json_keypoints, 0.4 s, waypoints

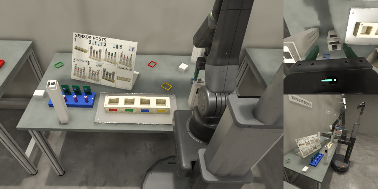R 347 -40 223, 0 0 -100, -12 99 0, 81. Base. Camera -469 282 926, 70 0 -72, 2 -100 2
{"arm": {"points": [346.8, -40.2, 343.4, 353.1, -89.8, 223.2, 341.1, 10.4, 223.6]}, "base": [0.0, 0.0, 0.000]}

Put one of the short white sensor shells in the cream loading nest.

{"arm": {"points": [348.4, -32.9, 339.8, 354.8, -82.7, 219.7, 342.8, 17.6, 219.9]}}
